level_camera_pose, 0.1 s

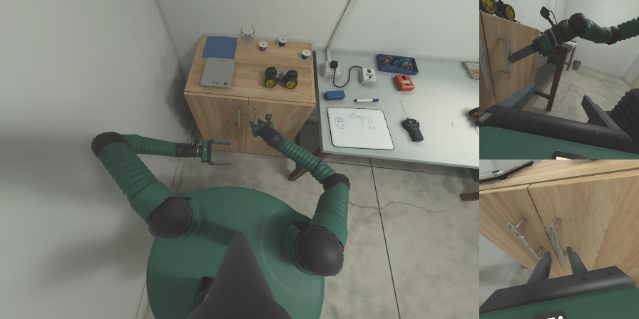R 94 809 548, -24 61 76, 95 0 30, 38. L -60 810 351, 96 27 6, 7 -2 -100, 110. Base. Camera 1492, 0 93 36, 100 0 0
R523702387476561576595500530038 L485703338596527506507498400110 B500500500

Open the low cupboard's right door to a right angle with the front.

R522705392476560576595500530038 L485703338596527506506498400110
